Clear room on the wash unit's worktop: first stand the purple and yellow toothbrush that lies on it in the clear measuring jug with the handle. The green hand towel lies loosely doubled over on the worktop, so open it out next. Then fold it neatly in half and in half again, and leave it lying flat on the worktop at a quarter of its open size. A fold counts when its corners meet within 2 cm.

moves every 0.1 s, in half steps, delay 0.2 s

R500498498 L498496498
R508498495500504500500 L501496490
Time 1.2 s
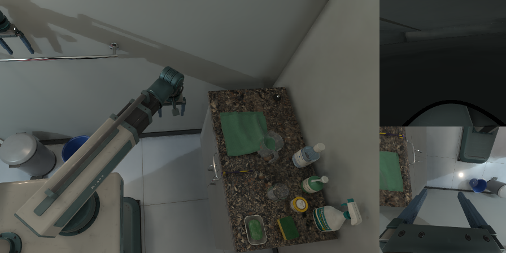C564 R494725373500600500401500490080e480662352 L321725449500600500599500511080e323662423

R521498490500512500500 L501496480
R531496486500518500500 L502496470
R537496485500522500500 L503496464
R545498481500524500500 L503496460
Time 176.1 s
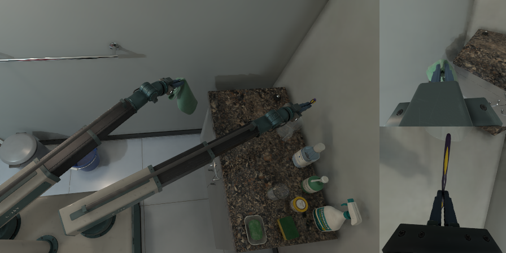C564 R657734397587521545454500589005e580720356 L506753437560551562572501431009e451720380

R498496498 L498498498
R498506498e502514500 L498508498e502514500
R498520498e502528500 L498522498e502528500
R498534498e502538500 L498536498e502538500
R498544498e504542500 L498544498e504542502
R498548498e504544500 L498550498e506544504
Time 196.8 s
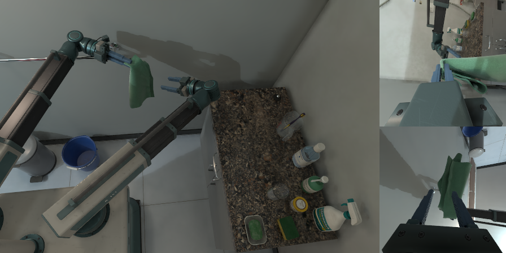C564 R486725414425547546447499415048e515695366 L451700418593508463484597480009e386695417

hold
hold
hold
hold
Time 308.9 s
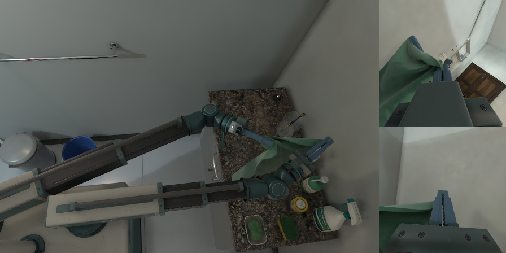C564 R628677327577470557557492418003e555695289 L578677321576470443445423467003e507695346

R500484498502502496500 L498496500477510518500
R500484498504500496500 L498496500474512520500
R500484496504500496500 L496496498472512520500
R500482496502500494500 L496496498472510520500
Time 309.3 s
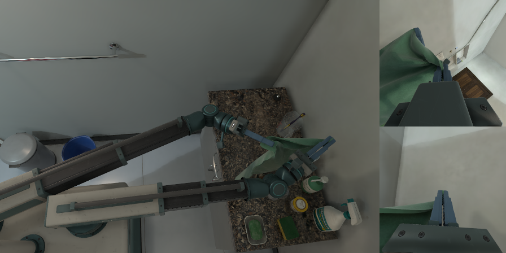C564 R629675327576467556557492418003e556695289 L578677321576471442454413484003e508695346

R500482498502500494500 L496496498474510520500
R500484498504502496500 L496496500475510518500
R500484498504502496500 L496494500475510518500
R500484498502500496500 L496496500477510518500
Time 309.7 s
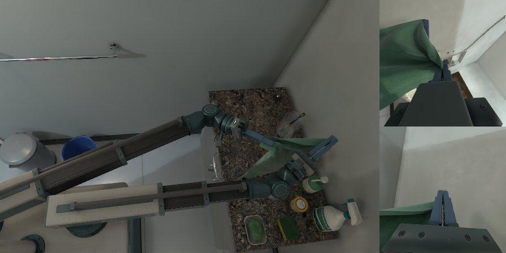C564 R630672327575463555557492418003e557695289 L578677320576471442468405505003e508695346

R500486498502500496500 L496496498479508516500
R500486498502500496500 L496496500483508513500
R498488498 L494496500485506511500
R498490498
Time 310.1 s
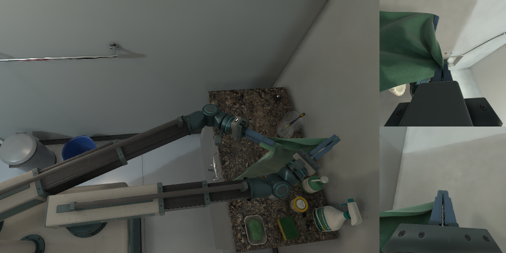C564 R630671326574460554556493418003e558695289 L578677320576471442482405524003e508695346

L496494498
hold
R500494500500502500500
hold
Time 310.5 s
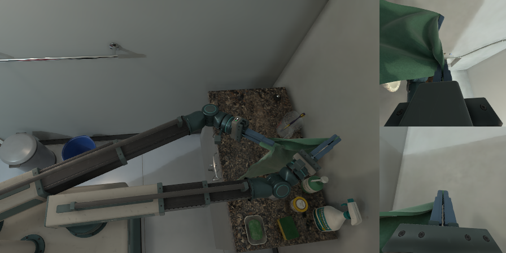C564 R630670326573459554557492418003e559695289 L578677320576471441488406531003e508695346

hold
hold
hold
hold
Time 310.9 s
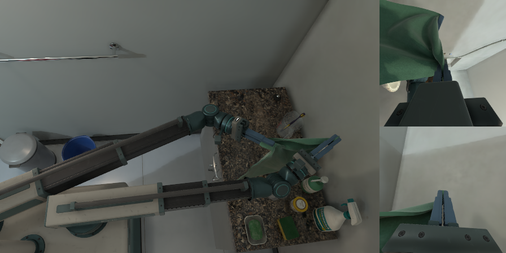C564 R630670326574459554556492418003e558695289 L578677320576471441488406531003e508695346

hold
hold
hold
hold
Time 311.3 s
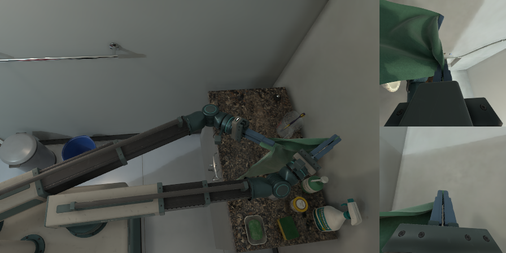C564 R630670326574459554556492418003e558695289 L578677320576471441488406531003e508695346

hold
hold
hold
hold
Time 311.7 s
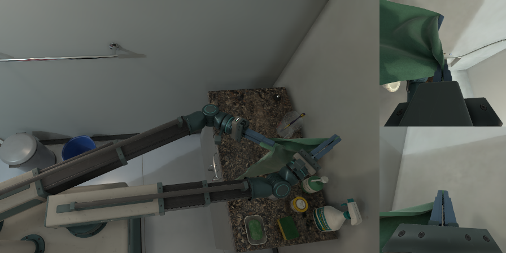C564 R630670326574459554556492418003e558695289 L578677320576471441488406531003e508695346

hold
hold
hold
hold
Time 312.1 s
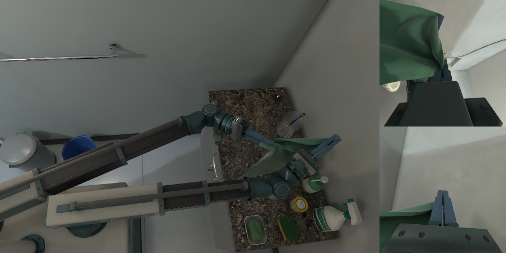C564 R630670326574459554556492418003e558695289 L578677320576471441488406531003e508695346

hold
hold
hold
hold
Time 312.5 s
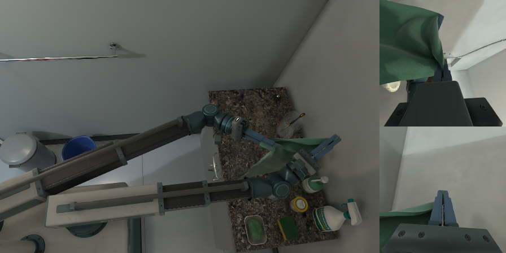C564 R630670326574459554556492418003e558695289 L578677320576471441488406531003e508695346

hold
hold
hold
R498488500502500498500
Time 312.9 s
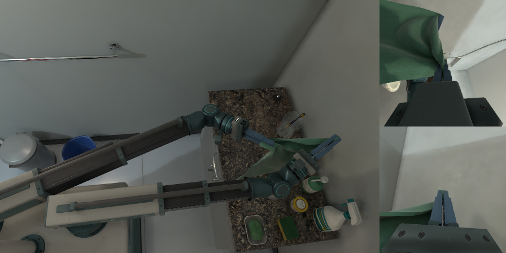C564 R630670326574459554556492418003e558695289 L578677320576471441488406531003e508695346

R496484500502500494500 L498496502
R494482502504498494500
R494482504504498494500 L496496502
R494482506504500494500 L496496502
R494482506504500494500 L496496502
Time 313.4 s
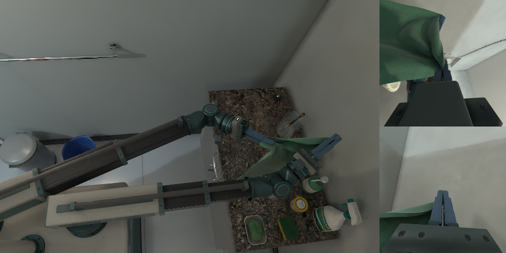C564 R630668326572456554557493418003e559695290 L578677321576471441488406530003e508695346

R496484506504498494500 L496496504
R496484506 L498496504500498502500
R493486508502498496500 L498496506
R491488509 L496496506
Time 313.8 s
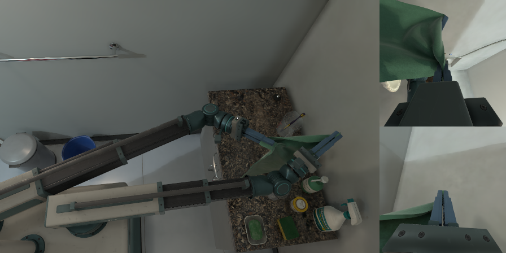C564 R629666328570452553557493418003e560695291 L578677321576471442488406530003e508695347

R495492512 L495498508
R497494512500498500500 L495500510500498502500
R495500514498498502500 L495502512502496502500
R495504518498498504500 L495506516504496504500
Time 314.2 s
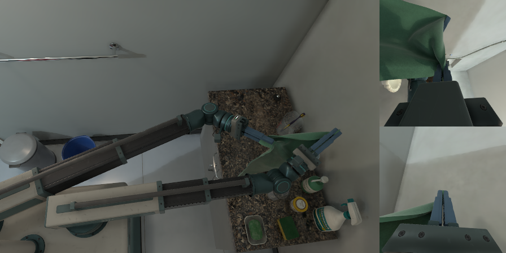C564 R628664330568450553558493419003e560695293 L578678323577472442488405530003e507695348

R494508522496498506500 L495512520504496506500
R494512524494500506500 L494516524505496508500
R494516526493500508500 L494518526505494508500
R494518530493498510500 L494520528505494510500
